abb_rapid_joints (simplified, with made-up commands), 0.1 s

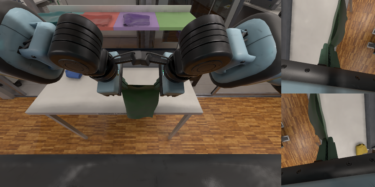R joints 112 32 -72 129 75 -94 2, 421 -62 1075, 41 20 -89, 91 0 42, 2. L joints 122 33 -83 129 79 -85 3, 422 60 1077, 41 -21 -89, -91 1 -42, 2. Torso joints 441. Base. Head 0 52. Camera 170 0 1347, 62 0 -78, 0 -100 0
T_ROB_R: MoveAbsJ [112.0,31.7,-72.3,129.1,75.0,-94.3,2.1], v10, fine, tool0;
T_ROB_R: g_MoveTo 2.3;
T_ROB_L: MoveAbsJ [122.1,33.4,-82.6,128.7,78.7,-84.9,3.4], v10, fine, tool0;
T_ROB_L: g_MoveTo 2.3;
Set_torso [440.9];
Set_base [0.0,0.0,0.0];
Set_head [-0.1,51.5];

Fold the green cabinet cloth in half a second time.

T_ROB_R: MoveAbsJ [112.7,32.0,-73.8,129.1,75.1,-93.1,2.4], v100, fine, tool0;
T_ROB_R: g_MoveTo 0.9;
T_ROB_L: MoveAbsJ [121.8,33.5,-82.9,129.1,77.9,-84.7,3.7], v100, fine, tool0;
T_ROB_L: g_MoveTo 0.5;
Set_torso [439.2];
Set_base [0.1,0.0,0.0];
Set_head [0.0,51.4];
